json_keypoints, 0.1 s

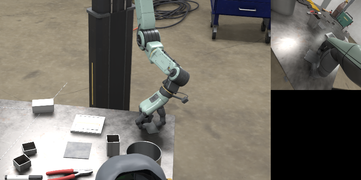R 556 -289 -1, 0 0 -100, -34 -94 0, 26, tips 22 24 130, 22 87 131, 8 52 89, -14 48 80. Camera 1717 -1392 1164, -65 56 -52, 63 77 4
{"arm": {"points": [555.6, -289.2, 118.7, 563.5, -267.5, -1.3, 547.8, -311.1, -1.3], "thumb": [22.3, 24.2, 129.5], "index": [22.3, 87.0, 130.6], "middle": [8.0, 52.2, 89.3], "ring": [-13.6, 48.1, 79.7]}}

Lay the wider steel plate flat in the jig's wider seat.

{"arm": {"points": [556.0, -288.8, 116.8, 561.2, -273.5, -3.1, 550.5, -303.3, -3.2], "thumb": [22.3, 28.2, 128.5], "index": [23.3, 82.0, 128.6], "middle": [8.0, 52.2, 85.3], "ring": [-13.6, 48.1, 75.7]}}
